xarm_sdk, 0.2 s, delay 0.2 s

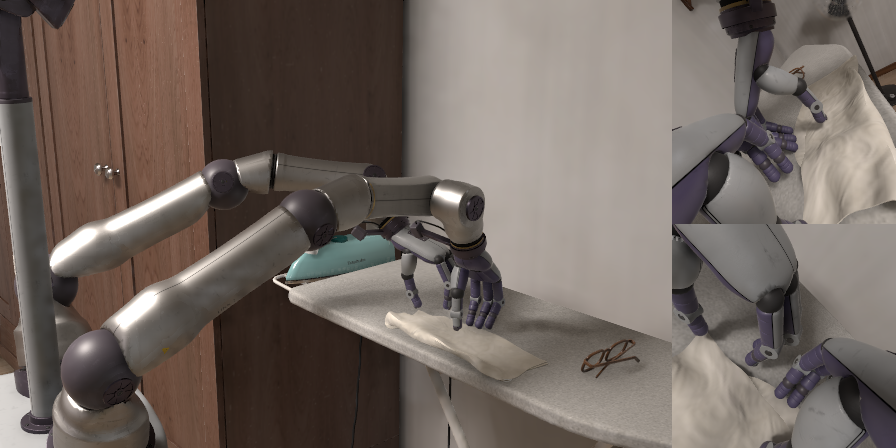R 699 -165 903, -21 -9 -97, 90 37 -23, 46, tips 17 21 137, 25 83 138, 6 83 138, -15 83 134. L 694 -63 911, 10 -15 -98, -52 84 -18, 50, tips 16 -18 137, 26 -85 138, 5 -85 138, -15 -85 134. Camera -211 -1342 1488, 46 85 -26, 88 -48 -1
right.set_servo_cartesian([698.6, -165.3, 903.0, -166.9, 0.3, 112.5])
right.set_gripper_position(367)
right.move_thumb(16.5, 20.6, 136.6)
right.move_index(25.3, 82.7, 137.9)
right.move_middle(5.5, 82.6, 137.9)
right.move_ring(-14.6, 82.9, 133.9)
left.set_servo_cartesian([693.7, -63.4, 911.1, -169.8, 0.3, -148.3])
left.set_gripper_position(403)
left.move_thumb(16.4, -18.3, 136.7)
left.move_index(25.5, -84.6, 138.0)
left.move_middle(5.5, -85.1, 137.9)
left.move_ring(-14.9, -85.4, 134.3)

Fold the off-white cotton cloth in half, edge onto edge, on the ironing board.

right.set_servo_cartesian([698.0, -164.7, 897.7, -166.3, 0.1, 112.6])
right.set_gripper_position(413)
right.move_thumb(16.7, 20.4, 136.7)
right.move_index(25.3, 87.7, 139.0)
right.move_middle(5.5, 87.4, 139.2)
right.move_ring(-14.7, 82.3, 133.8)
left.set_servo_cartesian([693.6, -63.3, 910.4, -170.0, 0.1, -148.2])
left.move_thumb(16.6, -18.1, 136.7)
left.move_index(25.6, -84.7, 138.0)
left.move_middle(5.5, -85.4, 138.0)
left.move_ring(-15.0, -85.2, 134.2)
